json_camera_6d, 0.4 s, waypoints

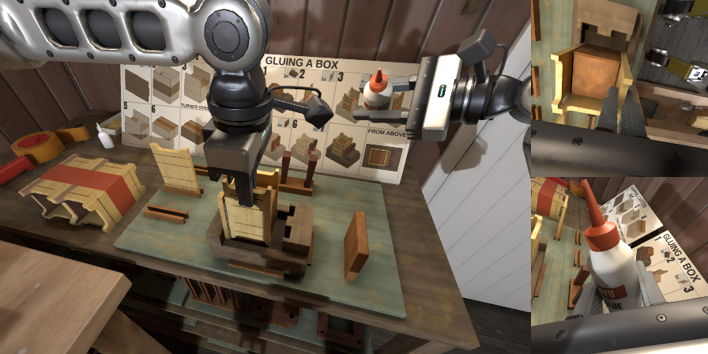R 171 -130 392, -78 -17 60, 25 -97 5, 39. L -27 27 337, 0 74 67, -24 65 -72, 7. Base. Head 14 42. Camera 430, 0 -74 -67
{"right": {"position": [0.171, -0.130, 0.392], "rotation": [-0.573, -0.193, -0.796, 0.253, -0.966, 0.052], "gripper": 0.039}, "left": {"position": [-0.027, 0.027, 0.337], "rotation": [0.972, 0.159, -0.174, -0.236, 0.648, -0.724], "gripper": 0.007}, "base": [0.000, 0.000, 0.000], "head": [0.244, 0.732]}

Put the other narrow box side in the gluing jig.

{"right": {"position": [0.171, -0.131, 0.392], "rotation": [-0.573, -0.194, -0.796, 0.254, -0.966, 0.053], "gripper": 0.037}, "left": {"position": [-0.026, 0.038, 0.347], "rotation": [0.972, 0.159, -0.174, -0.236, 0.650, -0.723], "gripper": 0.000}, "base": [0.000, 0.000, 0.000], "head": [0.244, 0.732]}
